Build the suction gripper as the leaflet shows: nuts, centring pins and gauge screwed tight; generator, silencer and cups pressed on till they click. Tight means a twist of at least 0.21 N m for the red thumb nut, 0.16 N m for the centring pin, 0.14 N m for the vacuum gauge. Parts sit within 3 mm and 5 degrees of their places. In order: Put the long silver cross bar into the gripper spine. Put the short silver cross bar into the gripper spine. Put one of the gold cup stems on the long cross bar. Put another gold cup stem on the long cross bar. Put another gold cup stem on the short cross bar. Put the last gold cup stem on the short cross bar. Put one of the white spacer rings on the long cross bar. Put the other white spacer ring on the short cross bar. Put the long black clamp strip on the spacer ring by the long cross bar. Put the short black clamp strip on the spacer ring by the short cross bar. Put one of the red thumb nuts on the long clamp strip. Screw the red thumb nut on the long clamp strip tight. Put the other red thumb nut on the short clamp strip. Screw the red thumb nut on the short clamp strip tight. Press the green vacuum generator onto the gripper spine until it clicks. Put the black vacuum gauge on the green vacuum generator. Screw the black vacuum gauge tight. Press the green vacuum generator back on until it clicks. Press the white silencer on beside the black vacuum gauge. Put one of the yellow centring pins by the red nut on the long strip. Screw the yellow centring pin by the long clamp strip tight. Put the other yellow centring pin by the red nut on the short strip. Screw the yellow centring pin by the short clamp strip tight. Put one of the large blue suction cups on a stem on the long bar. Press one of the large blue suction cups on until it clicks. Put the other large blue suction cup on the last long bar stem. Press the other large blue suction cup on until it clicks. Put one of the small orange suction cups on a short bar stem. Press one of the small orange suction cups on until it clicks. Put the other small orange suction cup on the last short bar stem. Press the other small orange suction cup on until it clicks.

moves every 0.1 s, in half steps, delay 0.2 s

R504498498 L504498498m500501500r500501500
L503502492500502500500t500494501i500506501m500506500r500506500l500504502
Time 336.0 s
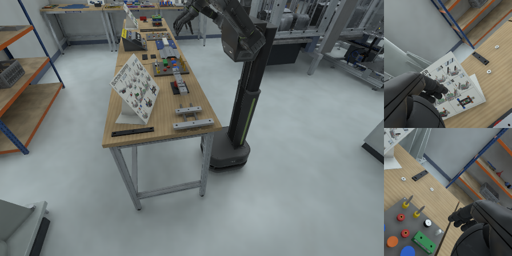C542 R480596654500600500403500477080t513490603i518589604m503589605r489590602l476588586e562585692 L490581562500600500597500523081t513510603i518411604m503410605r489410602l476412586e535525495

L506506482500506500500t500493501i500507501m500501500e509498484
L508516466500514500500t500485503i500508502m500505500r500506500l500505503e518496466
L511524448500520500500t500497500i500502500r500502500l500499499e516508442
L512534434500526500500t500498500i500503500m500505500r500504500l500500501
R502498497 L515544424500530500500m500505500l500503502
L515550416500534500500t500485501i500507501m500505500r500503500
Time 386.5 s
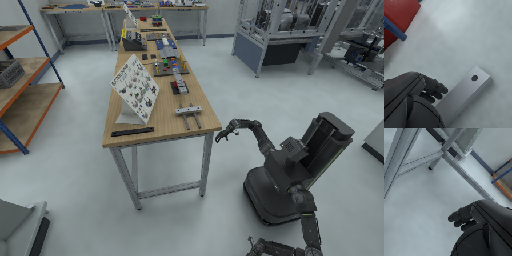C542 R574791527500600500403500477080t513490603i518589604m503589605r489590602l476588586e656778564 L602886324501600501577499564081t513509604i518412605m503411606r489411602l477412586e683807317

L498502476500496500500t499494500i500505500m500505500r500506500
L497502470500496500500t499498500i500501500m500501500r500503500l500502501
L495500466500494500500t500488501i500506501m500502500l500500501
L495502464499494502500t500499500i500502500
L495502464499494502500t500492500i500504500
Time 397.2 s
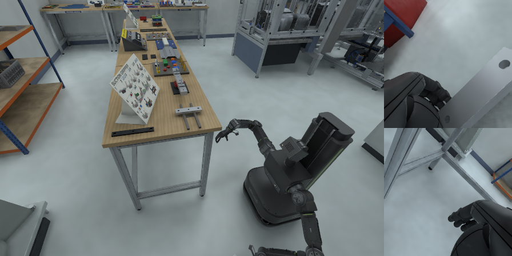C542 R574791527500600500403500477080t513490603i518589604m503589605r489590602l476588586e656778564 L600884311500600500577500564035t512484605i518436605m503436606r490436602l477440592e684803315

L498442506500528500500
L500446507500530500500
L498450506500530500500
L496452505500530500500t501485497i499507499m501507498
L498454503500530500500
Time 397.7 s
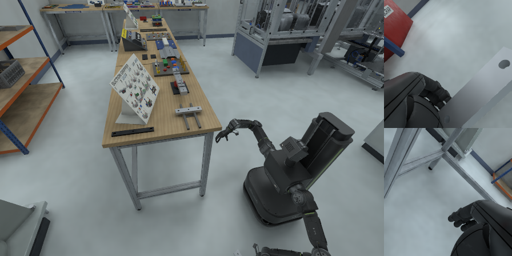C542 R574791527500600500403500477080t513490603i518589604m503589605r489590602l476588586e656778564 L600873312500600500589501546035t512484605i518436605m503436606r490436602l477440592e687794312

L498454503500530500500
L499454504500530500500
L498454506500530500500
L498454509500530500500
L498456509500530500500
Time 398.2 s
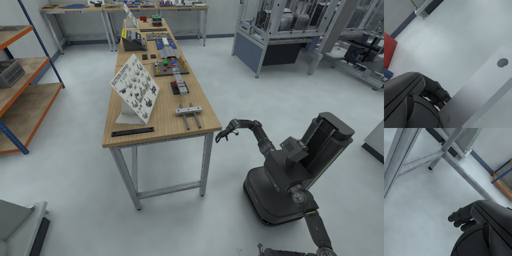C542 R574791527500600500403500477080t513490603i518589604m503589605r489590602l476588586e656778564 L599864313500600500597500525035t513484605i517436605m504436606r490436602l477440592e689786310

L500456507500530500500
L501456506500530500500
L501456506500530500500
L501456506500530500500
L500456507500530500500
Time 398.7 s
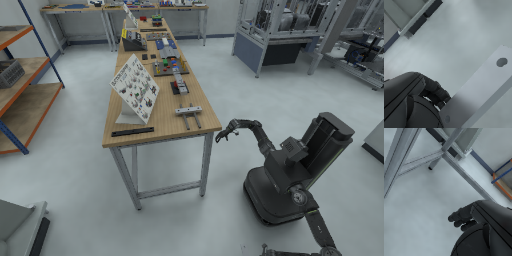C542 R574791527500600500403500477080t513490603i518589604m503589605r489590602l476588586e656778564 L599855315500600499600500503035t513484605i517436605m504436606r490436602l477440592e690781309

L498458509500530500500
L498458509500530500500
L498460509500530500500
L500460507502530501500
L500462507502530501500
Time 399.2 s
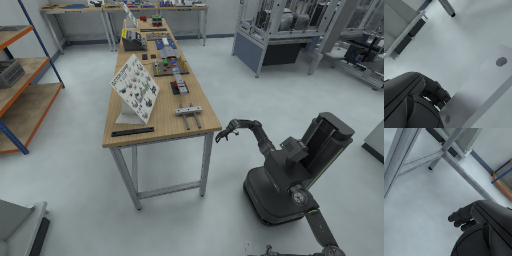C542 R574791527500600500403500477080t513490603i518589604m503589605r489590602l476588586e656778564 L599847317500600499598500480035t513484605i517436605m504436606r490436602l477440592e691778309

L501464506500530500500
L501464508500530500500
L501464508500530500500
L501464508500530500500
L500466510500530500500
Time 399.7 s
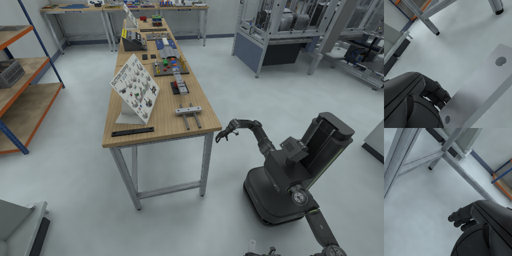C542 R574791527500600500403500477080t513490603i518589604m503589605r489590602l476588586e656778564 L599839318500600500591500459035t513484605i517436605m504436606r490436602l477440592e691777309

L500468510500530500500
L499470512500530500500
L500470510500530500500
L502470511500530500500
L500470513500530500500t499485497r499502500
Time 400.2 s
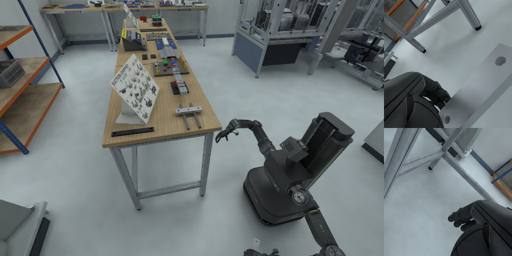C542 R574791527500600500403500477080t513490603i518589604m503589605r489590602l476588586e656778564 L599833320500600500580500439035t513484605i517436605m504436606r490436602l477440592e689778309

L499472512500530500500
L499476512500530500500
L499476512500530500500
L502476511500530500500
L502478511500530500500
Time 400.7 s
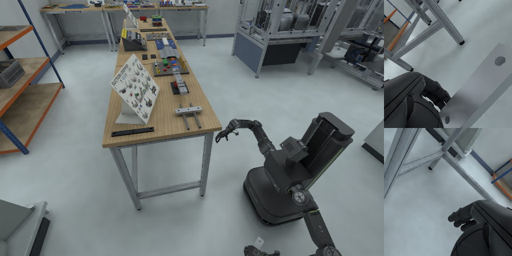C542 R574791527500600500403500477080t513490603i518589604m503589605r489590602l476588586e656778564 L599828323500600500564500423035t512484605i517436605m504436606r489436602l477440592e685781309

L502480511500530500500
L500482510500530500500
L500482513500530500500e474506501
L500482513500530500500e474500501
L500484513498530499500e476488499
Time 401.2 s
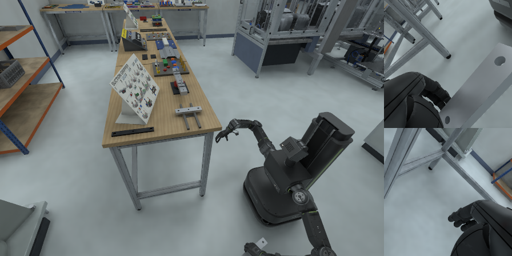C542 R574791527500600500403500477080t513490603i518589604m503589605r489590602l476588586e656779564 L599825325500600500545500411035t512484605i517436605m504436606r489436602l477440592e680783309

L499486512500528500500e476480499
L500490510500524500500e481474498
Le488478499
hold
hold
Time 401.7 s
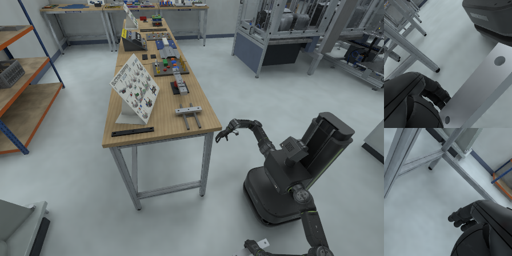C542 R574791527500600500403500477080t513490603i518589604m503589605r489590602l476588586e656778564 L599823328500600500527500404035t512484605i517436605m504436606r489436602l477440592e676780309

hold
hold
L502496501499504502500
L500494503499506502500e496490499
L500494503500506500500e496488499
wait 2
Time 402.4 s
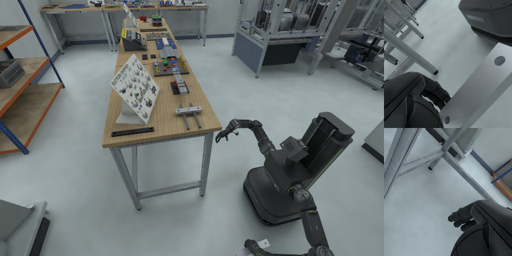C542 R574791527500600500403500477080t513490603i518589604m503589605r489590602l476588586e656778564 L599822328500600500524500403035t512484605i517436605m504436606r489436602l477440592e675778309

hold
hold
R500498500
R502494501 L502490501
R502486501e497490500 L502484501e500486500
R502478501e500480500 L500474500e500476500
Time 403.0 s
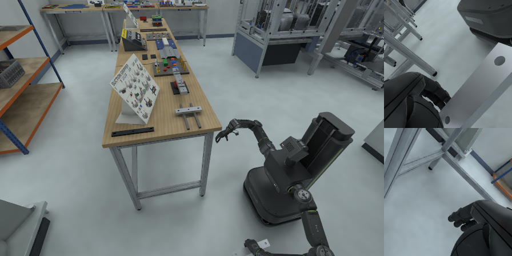C542 R574791527500600500403500477080t513490603i518589604m503589605r489590602l476588586e656778564 L599822328500600500524500403035t512484605i517436605m504436606r489436602l477440592e675778309

R500468500e500468500 L500466500e500466500
R500462500e500460500 L500460500e500462500
R500454500e500454500 L502452501e500456500
R502448501e500450500 L500444500e500448500
R502440501e497444500 L500436500e500442500
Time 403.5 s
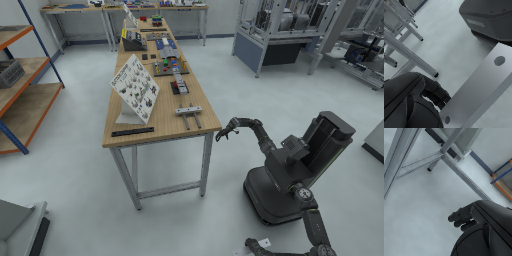C542 R574785527500600500403500477080t513490603i518589604m503589605r489590602l476588586e656772564 L599817328500600500524500403035t512484605i517436605m504436606r489436602l477440592e675771309

R502436501e494446501 L500432500e500444500
R501442498e494450501 L502438501e500452500
R501448498e497454500 L502446501i501508499r501503499e500456500
R502454501e500454500 L502452501e500454500
R502454501e500456500 L500452500e500454500
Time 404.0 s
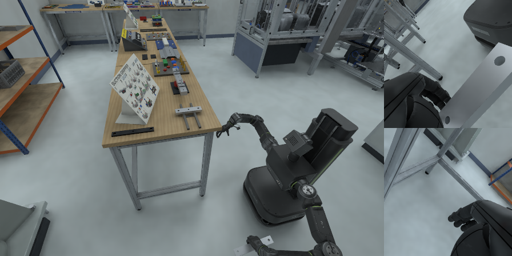C542 R574772527500600500403500477080t513490603i518589604m503589605r489590602l476588586e655760564 L599804328500600500524500403035t512484605i517436605m504436606r489436602l477440592e675760309

R502456501e500456500 L501452498e500456500
R500454500e498458499 L501452498e500458500
R500452500e500452500 L502448501e500452500
R502446501e500448500 L502444501e500448500
R502448501e500448500 L502444501e500448500
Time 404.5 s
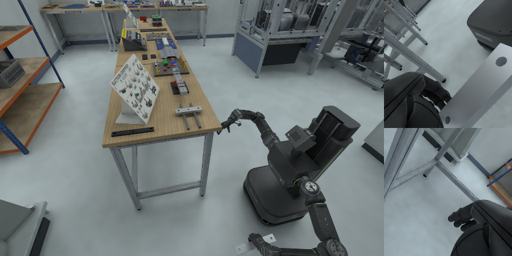C542 R574762527500600500403500477080t513490603i518589604m503589605r489590602l476588586e655751564 L599794328500600500524500403035t512484605i518437606m504437606r489437602l477440592e675750309

R502450501e500450500 L500446500e500450500
R500452500e500452500 L500448500e500452500
R503454500e500452500 L500452500e500452500
R503456500e500456500 L502456501e500456500
R502458501e500458500 L502456501e500458500
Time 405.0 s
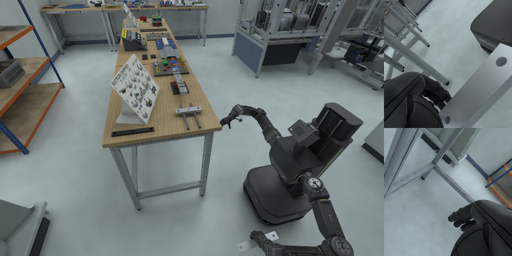C542 R574752527500600500403500477080t513490603i518589604m503589605r489590602l476588586e655740564 L599783328500600500524500403035t512484605i518437606m504437606r489437602l477440592e675739309

R502456501e498458499 L502452501t501485497m499507498r500502500e500458500
R502452501e500452500 L500448500e500454500
R502454501e500452500 L500450500e500454500
R500456500e500456500 L500454500e500456500
R500456500e498456499 L502454501e500454500
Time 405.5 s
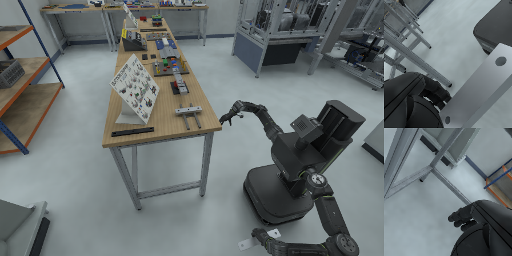C542 R574742527500600500403500477080t513490603i518589604m503589605r489590602l476588586e655730564 L599774328500600500524500403035t513484605i518436606m503437606r489437602l477440592e675730309

R502448501e498450499 L502446501e500448500
R502444501e500444500 L502442501e500444500
R502442501e498444499 L500438500e500444500
R503442500e497442500 L500438500e500444500
R503450500e500450500 L502448501e500452500
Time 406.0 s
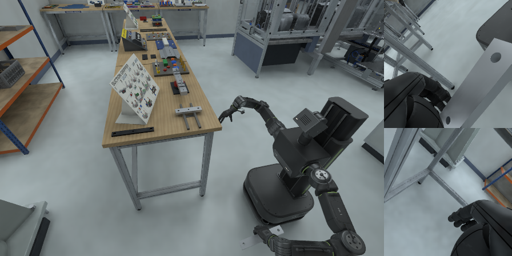C542 R574732527500600500403500477080t513490603i518589604m503589605r489590602l476588586e655720564 L599763328500600500524500403035t513484605i519436606m503437606r489438602l477440592e675719309

R502452501e500452500 L503448500e500454500
R500456500e500456500 L503454500e500456500
R502452501e498452499 L500448500e500452500
R502450501e500450500 L502448501e500450500
R502448501e500450500 L502444501e500450500
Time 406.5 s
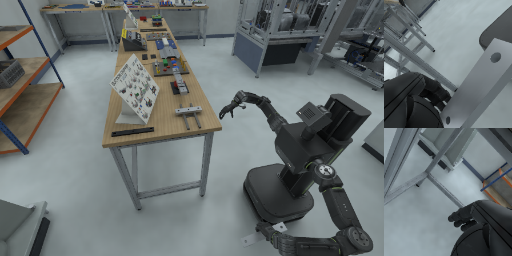C542 R574721527500600500403500477080t513490603i518589604m503589605r489590602l476588586e655709564 L599753328500600500524500403035t513484605i519436606m503437606r489438602l477440592e675708309

R502448501e498450499 L502446501e500450500
R503446500e498448499 L502444501e500448500
R502444501e500444500 L500442500e500444500
R502444501e500444500 L500440500e500444500
R502446501e500444500 L502442501e500444500
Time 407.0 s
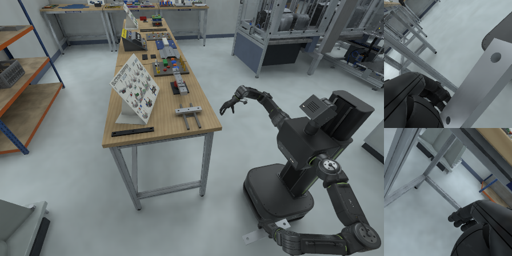C542 R574710527500600500403500477080t513490603i518589604m503589605r489590602l476588586e655698564 L599742328500600500524500403035t513484605i519436606m503437606r489438602l477440592e675697309

R500444500e498444499 L502442501e500444500
R502444501e500444500 L502442501e500444500
R502448501e500444500 L503444500e500446500
R503454500e503448500 L502450501e500450500
R503462500e504452501 L502458501e500454500
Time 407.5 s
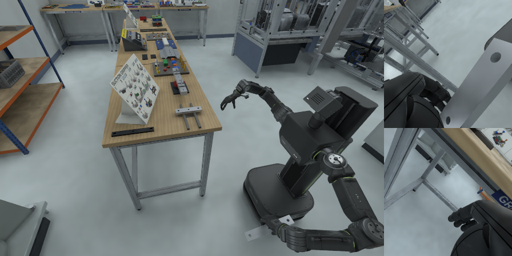C542 R574698527500600500403500477080t513490603i518589604m503589605r489590602l476588586e655686564 L599730328500600500524500403035t513484605i519436606m503437606r489438602l477440592e675685309

R502470501e503464500 L502468501e497464500
R502480501e500476500 L500476500e500476500
R502486501e498486499 Le500488500
L502490501
hold
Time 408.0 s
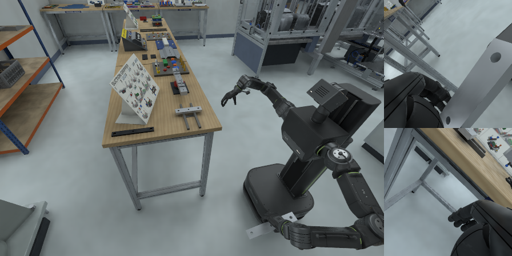C542 R574691527500600500403500477080t513490603i518589604m503589605r489590602l476588586e656679564 L599723328500600500524500403035t513484605i519436606m503437606r489438602l477440592e675678309

hold
Lt499485497i499508499m501507498
hold
hold
R502496501 L500494500
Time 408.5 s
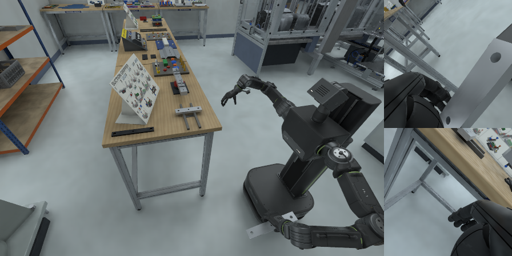C542 R574691527500600500403500477080t513490603i518589604m503589605r489590602l476588586e656679564 L599723328500600500524500403035t512484605i518437606m503437606r489438602l477440592e675678309

R502492501e497492500 L500488500e499492502
R502484501e497484500 L502480501e500484500
R502476501e498474499 L503472500e500474500
R503468500e498468499 L503464500e500468500
R503458500e498458499 L502456501e500460500
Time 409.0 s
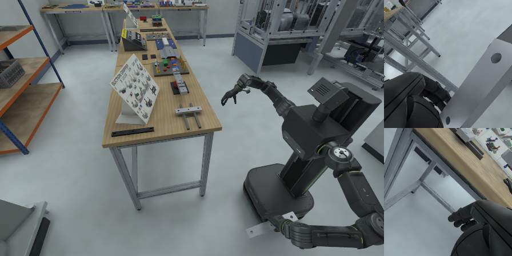C542 R574689527500600500403500477080t513490603i518589604m503589605r489590602l476588586e656677564 L599720328500600500524500403035t512484605i518437606m503437606r489438602l477440592e675676309

R502452501e500452500 L502450501e498452499
R502444501e497448500 L502442501e500448500
R502436501e494444501 L502434501e500444500
R502436501e493446500 L502432501e500446500
R502442501e496446499 L502438501e500448500
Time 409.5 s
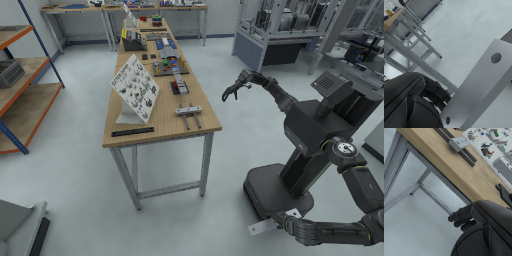C542 R574678527500600500403500477080t513490603i518589604m503589605r489590602l476588586e656667564 L599710328500600500524500403035t512484605i518437606m503437606r489438602l477440592e675666309

R502444501e497446500 L502442501e500446500
R503450500e500450500 L502446501e498450499
R503456500e500456500 L502452501e500456500
R502454501e498456499 L503452500t501485497i499508498e500456500
R502450501e498450499 L503448500e499450502
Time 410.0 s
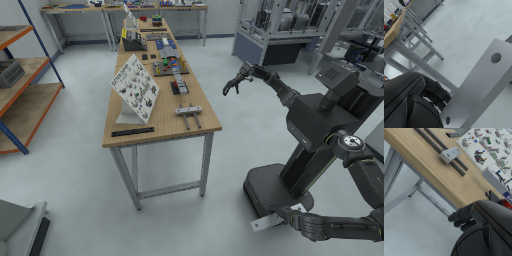C542 R574666526500600500403500477080t513490603i518589604m503589605r489590602l476588586e655656564 L599698328500600500524500403035t512484605i518437606m503437606r489438602l477440592e675655309

R502444501e500444500 L502442501e497444500
R503444500e500442500 L502440501e497444500
R502442501e500442500 L502438501r500502500e497442500
R502442501e500442500 L502438501e498442499
R503444502e500446500 L502442501e498444499
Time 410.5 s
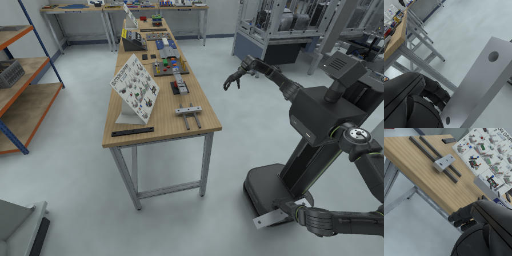C542 R574655526500600500403500477080t513490603i518589604m503589605r489590602l476588586e655644564 L599687328500600500524500403035t512484605i517437605m503437606r489438602l477440592e675643309

R503448502e497450500 L502444501e500450500
R502456501e498458499 L503454500e500458500
R502452501e497454500 L503450500r500502500e499454502
R503446500e498448499 L502446501e499448502
R503442500e500442500 L502438501e497444500
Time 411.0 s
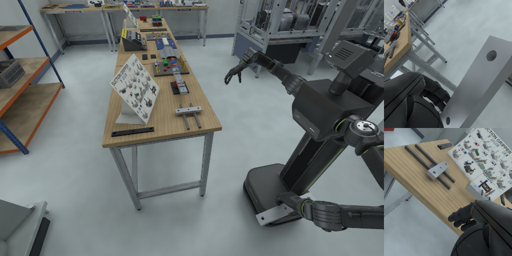C542 R574644527500600500403500477080t513490603i518589604m503589605r489590602l476588586e655634564 L599676328500600500524500403035t513484605i517437605m503437606r489440602l477440592e675633309

R503444500e500444500 L502440501e497444500
R502444501e500444500 L502440501e498444499
R502446501e500446500 L502444501e500448500
R502446501e500446500 L502442501e500446500
R503444502e500444500 L503442500e500446500
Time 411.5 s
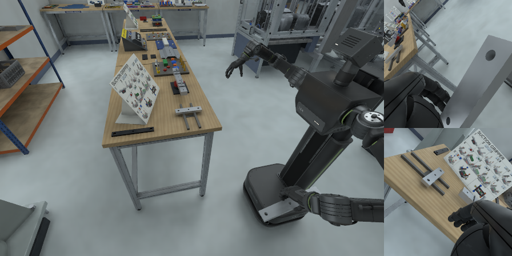C542 R574632526500600500403500477080t513490603i518589604m503589605r489590602l476588586e655621564 L599664328500600500524500403035t513485605i517437605m504437606r489441602l477440592e675620309

R503444502e498446499 L502440501e500446500
R503444502e500444500 L502442501e500446500
R502446501e500444500 L502444501e500446500
R503444500e497444500 L502442501e500444500
R503450500e497450500 L502446501e500450500
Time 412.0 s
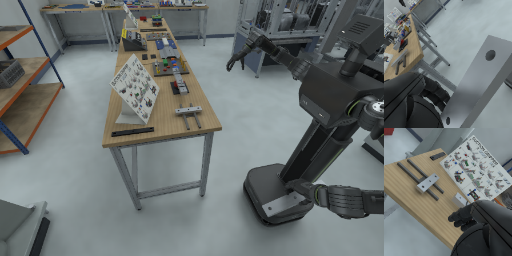C542 R574620527500600500403500477080t513490603i518589604m503589605r489590602l476588586e655610564 L599652328500600500524500403035t513485605i517437605m504437606r489441602l477440592e675609309

R503454500e497456500 L503450500e500456500
R502460501e500460500 L503456500e500460500
R502456501e500456500 L503454500e500456500
R503452502e500452500 L503450502e499452502
R503448502e500448500 L503444502e499448502
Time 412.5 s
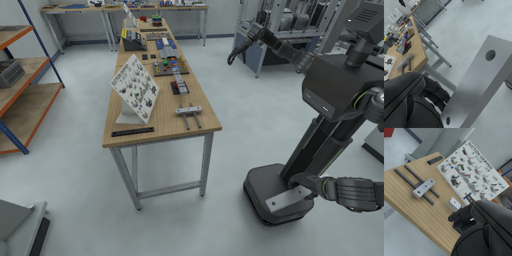C542 R574611526500600500403500477080t513490603i518589604m503589605r489590602l476588586e655600564 L599642328500600500524500403035t513485605i517437605m504437606r489441602l477440592e675599309

R503446502e500444500 L503444502e497446500
R502448501e500444500 L502446501e497446500
R503454500e503446500 L502452501e497448500
R503462500e503454500 L502458501e497454500
R503472502e503466500 L502468501e500466500
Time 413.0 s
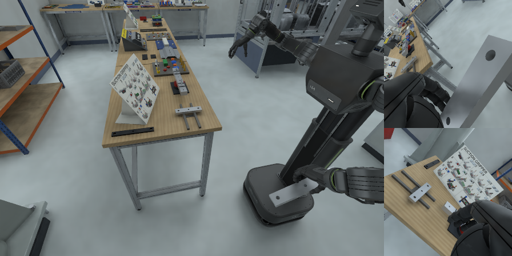C542 R574600526500600500403500477080t513490603i518589604m503589605r489590602l476588586e656588564 L599632328500600500524500403035t513485605i517437605m504437606r489441602l477440592e675588309

R503480502e500478500 L502476501e500478500
hold
hold
hold
hold
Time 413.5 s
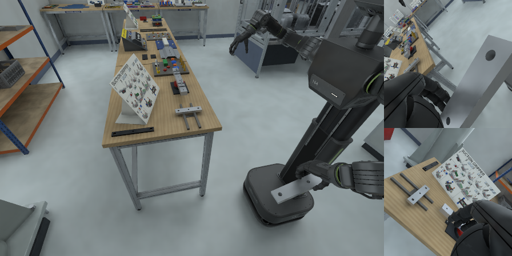C542 R574596526500600500403500477080t513490603i518589604m503589605r489590602l476588586e656584564 L599628328500600500524500403035t513485605i517437605m504437606r489441602l477440592e675583309

Lt500478495i500511498m500509497r500502499
Lt500476494i500512498r500503499
Lt501474493i500514497m500511496l500502500
Lr501502500
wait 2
Lr500503499
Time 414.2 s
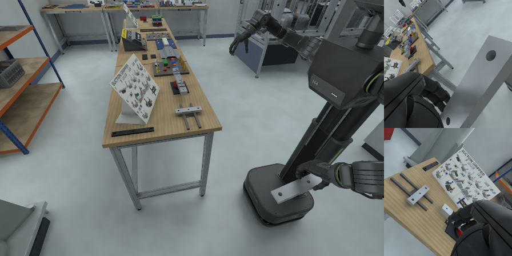C542 R574596526500600500403500477080t513490603i518589604m503589605r489590602l476588586e656584564 L599628328500600500524500403035t512484605i518437605m503437605r489441602l477442592e675583309

hold
L504494501
L506494502
hold
L503494502
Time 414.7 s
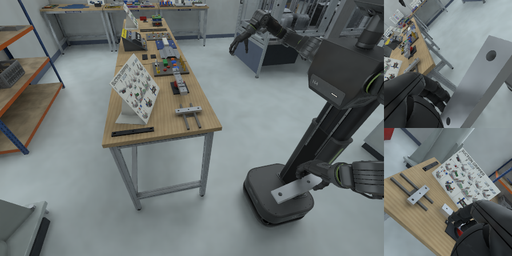C542 R574596526500600500403500477080t513490603i518589604m503589605r489590602l476588586e656584564 L599627328500600500524500403035t512484605i518437605m503437605r489441602l477442592e675583309

hold
R502498501
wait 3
B500499500
B501498500
hold
